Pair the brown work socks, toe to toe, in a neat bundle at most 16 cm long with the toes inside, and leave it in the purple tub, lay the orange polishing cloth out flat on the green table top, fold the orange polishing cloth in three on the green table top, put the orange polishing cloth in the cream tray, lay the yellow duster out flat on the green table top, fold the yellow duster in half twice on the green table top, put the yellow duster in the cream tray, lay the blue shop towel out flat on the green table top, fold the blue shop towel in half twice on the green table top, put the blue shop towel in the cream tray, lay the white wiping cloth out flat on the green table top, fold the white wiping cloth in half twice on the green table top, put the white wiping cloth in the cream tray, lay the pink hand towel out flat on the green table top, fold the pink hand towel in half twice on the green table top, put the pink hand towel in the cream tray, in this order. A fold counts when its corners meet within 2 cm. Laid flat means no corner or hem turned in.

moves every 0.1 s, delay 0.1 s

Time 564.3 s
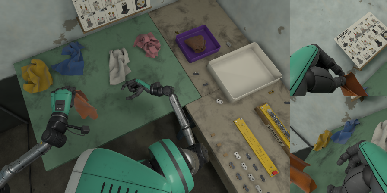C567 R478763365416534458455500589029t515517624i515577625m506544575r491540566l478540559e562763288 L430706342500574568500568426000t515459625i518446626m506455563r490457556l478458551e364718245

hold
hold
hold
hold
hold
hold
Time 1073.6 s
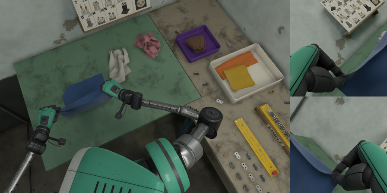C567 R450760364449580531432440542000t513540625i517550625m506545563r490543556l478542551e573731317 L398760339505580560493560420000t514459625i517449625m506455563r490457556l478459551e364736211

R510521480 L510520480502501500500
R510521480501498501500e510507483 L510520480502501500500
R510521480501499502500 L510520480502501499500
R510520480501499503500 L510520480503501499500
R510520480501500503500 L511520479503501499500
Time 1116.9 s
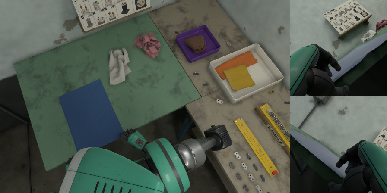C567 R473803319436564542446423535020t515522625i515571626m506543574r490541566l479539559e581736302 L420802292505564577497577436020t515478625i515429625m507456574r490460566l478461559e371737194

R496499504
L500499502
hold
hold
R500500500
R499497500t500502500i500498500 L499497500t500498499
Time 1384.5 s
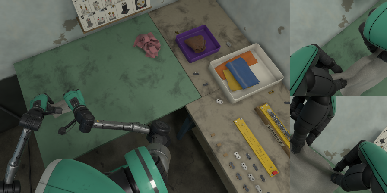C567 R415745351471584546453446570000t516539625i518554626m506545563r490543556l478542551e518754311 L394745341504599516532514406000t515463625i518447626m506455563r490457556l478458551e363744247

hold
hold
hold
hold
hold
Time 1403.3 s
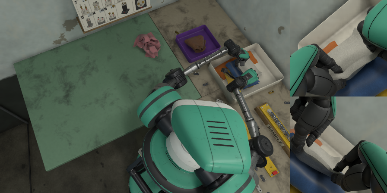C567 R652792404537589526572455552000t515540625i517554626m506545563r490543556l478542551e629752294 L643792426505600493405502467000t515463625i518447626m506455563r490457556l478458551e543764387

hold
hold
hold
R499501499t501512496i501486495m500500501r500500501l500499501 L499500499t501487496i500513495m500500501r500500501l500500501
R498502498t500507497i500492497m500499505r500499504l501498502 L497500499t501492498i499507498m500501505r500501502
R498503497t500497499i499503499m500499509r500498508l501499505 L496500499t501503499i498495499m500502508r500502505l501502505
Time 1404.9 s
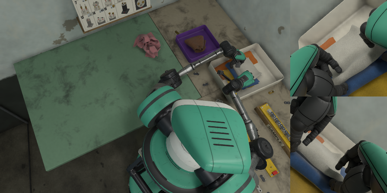C567 R646791401537589526572454552012t515528624i515566625m506544575r490540566l478540559e630754292 L636791423505600493406502467012t515472624i515434625m507456574r490460566l479461559e537767387

R493488496t500498500i500502500e504495499 L493487496t500502500i500498500
R494482497i500502500 L494482497
R496480498t500498500 L495480498t500502500i500498500
R498478499 L497478499
R500476500 L500476500
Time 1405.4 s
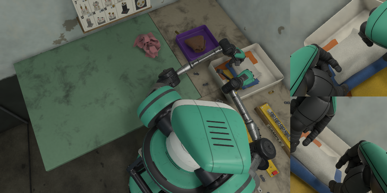C567 R644783400537589526572454552016t515525624i515568625m506543575r490540566l479539560e632751292 L633782421505600493406502467016t515475624i515431625m507456574r490460566l479461559e535766389

R503474501i500501500 L503474501
R505473502 L506472502
R508471503e505485504 L507471503
R508471504 L508471505
R507480503 L506480504
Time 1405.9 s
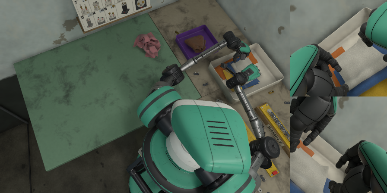C567 R647770401537589526572454552016t515525624i515569625m506543575r490540566l479539560e634745293 L636768423505600493405502467016t515475624i515431625m507456574r490460566l479461559e541759392

R502492501
R500499500
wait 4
L500499499
R500501500
hold
hold
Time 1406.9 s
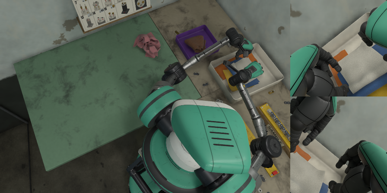C567 R647768401537589526572455552016t515525624i515569625m506543575r490540566l479539560e634744293 L637766423505600493405502467016t515475624i515431625m507456574r490460566l479461559e542758392

hold
L503499509
L506499517
L507498522
L506499521
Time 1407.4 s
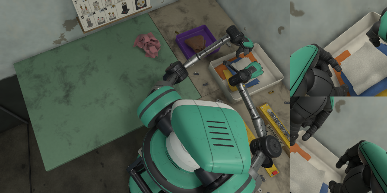C567 R647768401537589526572454552016t515525624i515569625m506543575r490540566l479539560e634744293 L639766428504600492405502468016t515475624i515431625m507456574r490460566l479461559e545755393

R500499499 L503498514
hold
L500499500
hold
hold
L512509503502502496500
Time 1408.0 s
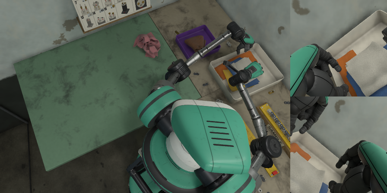C567 R647768401537589526572454552016t515525624i515569625m506543575r490540566l479539560e634744293 L639766432505600493405502467016t515475624i515431625m507456574r490460566l479461559e547752393

L524518507504504491500
L530523508505504489500
R500500500 L528522507505504489500
L525521506505504488500
L520520506505503488500
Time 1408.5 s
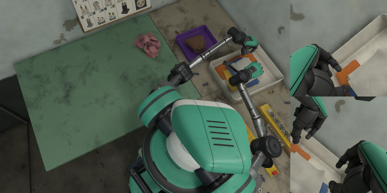C567 R647768401537589526572455552016t515525624i515569625m506543575r490540566l479539560e634744293 L653775436520598499405520475016t515475624i515431625m507456574r490460566l479461559e551755390

L515518505505503488500
L511517503505503489500
L508517502504502493500
L506516501502501497500
L504514501
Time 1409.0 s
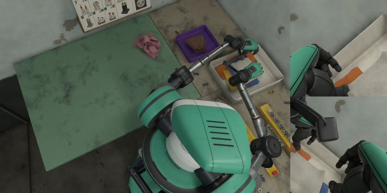C567 R647768401537589526572455552016t515525624i515569625m506543575r490540566l479539560e634744293 L659784438534594504408534481016t515475624i515431625m507456574r490460566l479461559e551758387

L503512501
L502511501
L501510500
L501508500
L500507500
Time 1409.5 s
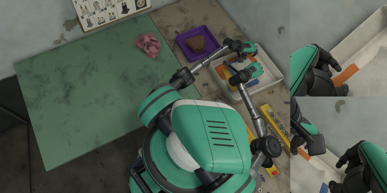C567 R647768401537589526572454552016t515525624i515569625m506543575r490540566l479539560e634744293 L660790438534594504408534481016t515475624i515431625m507456574r490460566l479461559e553758385

L500505500
L499505500
L500504500
L500503500
L500501499
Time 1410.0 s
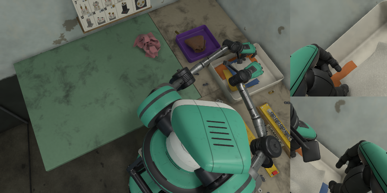C567 R647768401537589526572454552016t515525624i515569625m506543575r490540566l479539560e634744293 L660792438534594504408534481016t515475624i515431625m507456574r490460566l479461559e553759385

hold
L500500500
L501500500
L503499500
L504499499
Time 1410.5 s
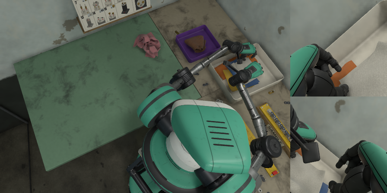C567 R647768401537589526572454552016t515525624i515569625m506543575r490540566l479539560e634744293 L660793438534594504408534481016t515475624i515431625m507456574r490460566l479461559e554758385

L504499499
L504500500
L502499500
hold
hold
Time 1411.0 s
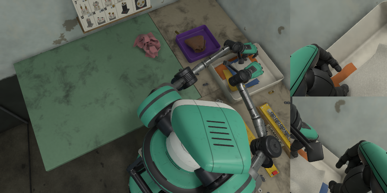C567 R647768401537589526572455552016t515525624i515569625m506543575r490540566l479539560e634744293 L662792438534594504408534481016t515475624i515431625m507456574r490460566l479461559e555757385

hold
L496499500
L492498500
L493500500
L497501499
L499503499
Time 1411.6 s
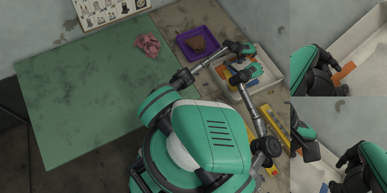C567 R647768401537589526572454552016t515525624i515569625m506543575r490540566l479539560e634744293 L660792438534594504408534481016t515475624i515431625m507456574r490460566l479461559e553759385

L500503499
hold
hold
L501500500
L502500500
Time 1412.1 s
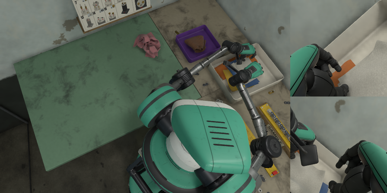C567 R647768401537589526572454552016t515525624i515569625m506543575r490540566l479539560e634744293 L660793438534594504408534481016t515475624i515431625m507456574r490460566l479461559e553759385

L503500500
L504499499
L504500499
L503500500
L502499500
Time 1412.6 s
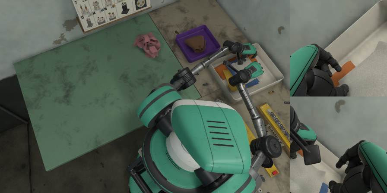C567 R647768401537589526572454552016t515525624i515569625m506543575r490540566l479539560e634744293 L661794438534594504408534481016t515475624i515431625m507456574r490460566l479461559e555758384

hold
hold
hold
L499496500
L499491500
L499487500
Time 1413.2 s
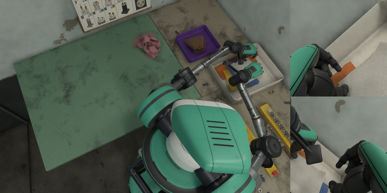C567 R647768401537589526572455552016t515525624i515569625m506543575r490540566l479539560e634744293 L662792438534594504408534481016t515475624i515431625m507456574r490460566l479461559e555758385

L498485500
L496483500498499503500
L493480499496497507500
L487476497495496510500
L480474495496496510500
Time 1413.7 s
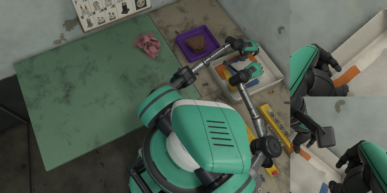C567 R647768401537589526572455552016t515525624i515569625m506543575r490540566l479539560e634744293 L659784438529596502407528477016t515475624i515431625m507456574r490460566l479461559e554755387

L473472494496496510500
L468470493495496510500
L465467492495496510500
L465467492495497510500
L475478494497498507500
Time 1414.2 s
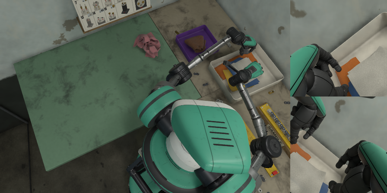C567 R647768401537589526572455552016t515525624i515569625m506543575r490540566l479539560e634745293 L644770434512599496406511469016t515475624i515431625m507456574r490460566l479461559e546755392

hold
hold
hold
L500499500
hold
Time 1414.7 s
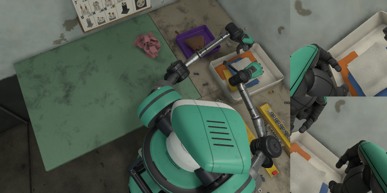C567 R647768401537589526572455552016t515525624i515569625m506543575r490540566l479539560e634745293 L640766433508600494406506468016t515475624i515431625m507456574r490460566l479461559e545754393

hold
L500499500
L500499500
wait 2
L507508502505503497500
L514517505510505494500
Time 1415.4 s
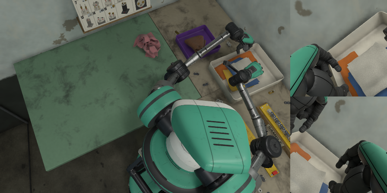C567 R647768401537589526572454552016t515525624i515569625m506543575r490540566l479539560e634744293 L640766433509599496405508469016t515475624i515431625m507456574r490460566l479461559e545754393

L518523506512506492500
L516522506513506491500
L514521505513506491500
L511520505513506491500
L508519503513507492500
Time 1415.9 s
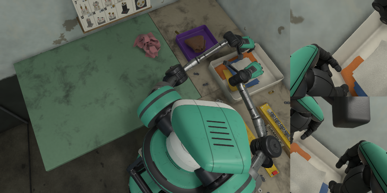C567 R647768401537589526572455552016t515525624i515569625m506543575r490540566l479539560e634744293 L649777437524596516405526483016t515475624i515431625m507456574r490460566l479461559e543761389

L506519502513506492500
L504517502509504495500
L503516502
L503515502500500499500
L502515502
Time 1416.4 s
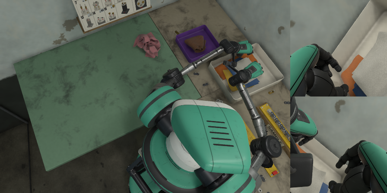C567 R647768401537589526572454552016t515525624i515569625m506543575r490540566l479539560e634744293 L651786439531591526406534492016t515475624i515431625m507456574r490460566l479461559e541765387

L501513502
L500510501
L500508500
L500507500
L500506500
